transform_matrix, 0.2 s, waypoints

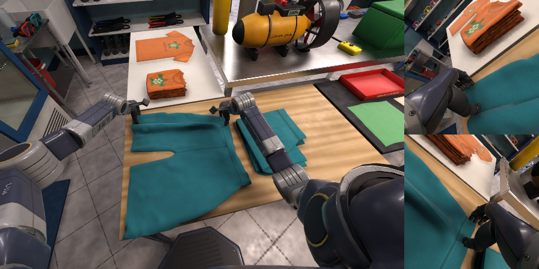R 624 -248 819, 0 -1 -100, 100 0 0, 46, tips 15 16 124, 21 78 126, 4 78 125, -13 78 122, -28 80 110. L 729 172 818, 1 0 -100, -100 2 -1, 48, tips 15 -15 125, 21 -78 125, 4 -78 126, -13 -78 122, -28 -80 109. Base. Camera 116 -26 1440, 57 -12 -81, -22 -98 0
right matrix: 0.000 1.000 0.001 0.624 1.000 0.000 -0.006 -0.248 -0.006 0.001 -1.000 0.819; gripper: 0.046; thumb: 0.015 0.016 0.124; index: 0.021 0.078 0.126; middle: 0.004 0.078 0.125; ring: -0.013 0.078 0.122; little: -0.028 0.080 0.110
left matrix: -0.019 -1.000 0.014 0.729 -1.000 0.019 0.000 0.172 0.000 -0.014 -1.000 0.818; gripper: 0.048; thumb: 0.015 -0.015 0.125; index: 0.021 -0.078 0.125; middle: 0.004 -0.078 0.126; ring: -0.013 -0.078 0.122; little: -0.028 -0.080 0.109
base: 0.000 0.000 0.000

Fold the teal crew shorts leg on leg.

right matrix: 0.000 1.000 0.001 0.624 1.000 0.000 -0.006 -0.247 -0.006 0.001 -1.000 0.817
left matrix: -0.019 -1.000 0.014 0.729 -1.000 0.019 0.000 0.171 0.000 -0.014 -1.000 0.815; little: -0.028 -0.081 0.109
